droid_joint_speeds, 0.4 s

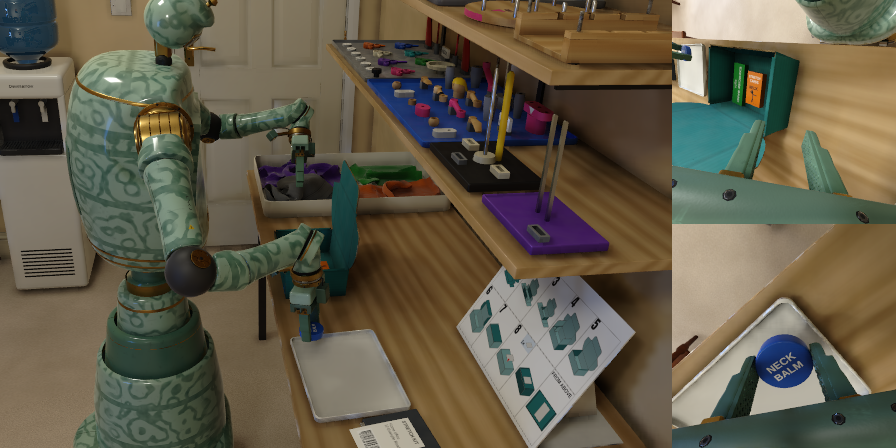R joints 13 61 -31 118 79 -99 97, 361 -355 800, 8 -4 -100, 45 89 0, 53. L joints 29 44 -19 104 125 -113 61, 425 226 916, -7 -64 -77, 9 76 -64, 40. Torso joints 332. Base. Camera 116 -1636 1689, 20 88 -43, 98 -20 4

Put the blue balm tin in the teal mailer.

[0.53, -0.43, -0.41, 0.18, 0.23, -0.61, -0.35, 0.57, 0.00, 0.00, 0.00, 0.00, 0.00, 0.00, 0.00, 0.64, -0.001, 0.000, 0.000, 0.000]
